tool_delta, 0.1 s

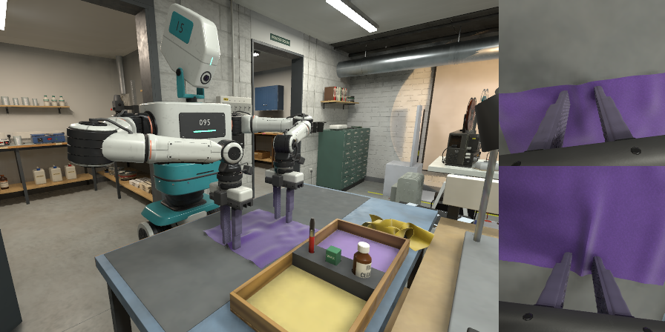R -54 349 625, 0 100 0, 72 0 -70, 31. L 116 349 792, 0 100 0, 72 0 -69, 38. Base. Camera 364, 0 20 98, 100 1 0

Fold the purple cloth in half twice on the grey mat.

R500500503500500500498 L500500503500500500497 B500500500
